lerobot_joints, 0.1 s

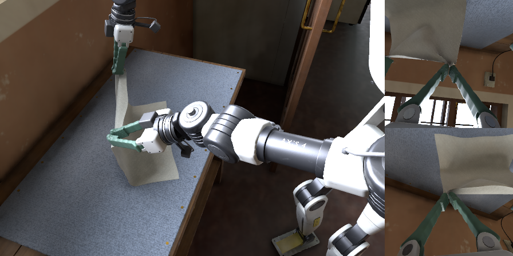R joints -45 131 29 86 -38 9 135, 617 -545 194, 25 -3 -97, 12 99 0, 1. L joints 85 -12 -95 52 -7 -25 81, 702 -274 198, 64 -60 -47, 69 73 0, 1. Torso joints 524. Camera 747 264 780, -29 -61 -74, -90 43 0
{"right_j1.pos": -45.0, "right_j2.pos": 130.9, "right_j3.pos": 28.9, "right_j4.pos": 85.8, "right_j5.pos": -38.1, "right_j6.pos": 8.7, "right_j7.pos": 134.7, "right_grip.pos": 1, "left_j1.pos": 85.2, "left_j2.pos": -12.1, "left_j3.pos": -95.4, "left_j4.pos": 51.6, "left_j5.pos": -7.2, "left_j6.pos": -25.1, "left_j7.pos": 80.8, "left_grip.pos": 1, "t1.pos": 524.2}

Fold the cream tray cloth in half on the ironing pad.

{"right_j1.pos": -45.3, "right_j2.pos": 130.8, "right_j3.pos": 29.0, "right_j4.pos": 85.8, "right_j5.pos": -37.7, "right_j6.pos": 8.3, "right_j7.pos": 134.7, "right_grip.pos": 0, "left_j1.pos": 85.0, "left_j2.pos": -12.4, "left_j3.pos": -95.9, "left_j4.pos": 51.2, "left_j5.pos": -6.7, "left_j6.pos": -25.0, "left_j7.pos": 80.8, "left_grip.pos": 0, "t1.pos": 523.9}
